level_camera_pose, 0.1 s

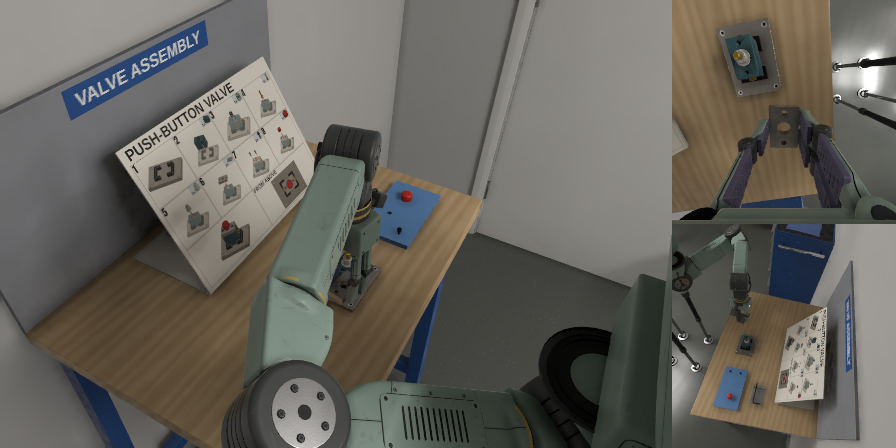R 31 648 587, 0 100 -1, 77 -1 -63, 36. Base. Camera 1628, 2 67 74, 100 -3 0
R508662397500600499577499437036 B500500500

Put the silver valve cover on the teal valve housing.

R509661410500600500583500444001
